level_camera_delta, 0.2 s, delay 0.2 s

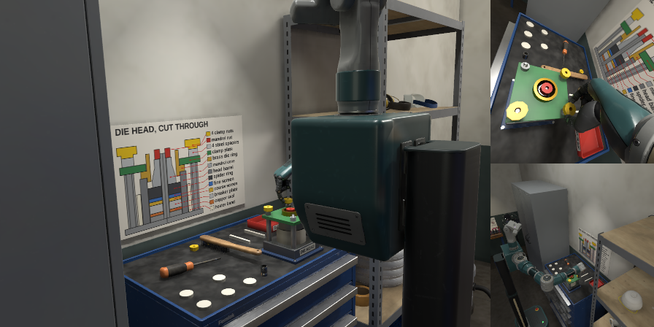R 131 337 1293, 1 100 2, -96 2 -28, 11, tips 12 29 124, 17 65 125, 6 45 63, -10 43 55, -22 42 50. Base. Camera 496, -1 16 99, 100 4 0

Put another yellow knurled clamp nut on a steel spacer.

R500501500500581501489t506522493i501481494m500500500r500500500l500500500 B500500500
